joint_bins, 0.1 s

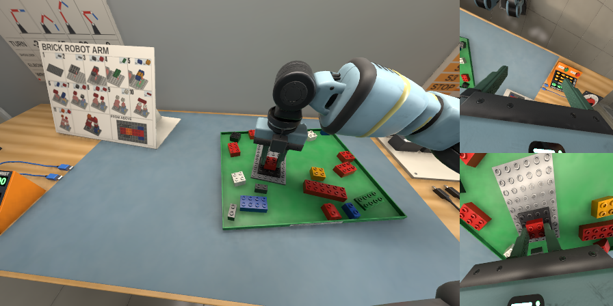R joints 128 36 -83 104 93 -97 -92, 518 -148 42, 1 0 -100, -34 -94 0, 30. L joints 50 136 21 109 -35 101 -151, 333 350 319, 0 0 -100, 0 100 0, 110. Torso joints 243. Base. Head -5 45. Camera 243 -7 363, 70 -6 -71, -9 -100 0

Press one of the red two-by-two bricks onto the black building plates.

127 128 128 128 127 129 128 0 128 128 128 128 128 128 128 255 128 128 128 128 128 128
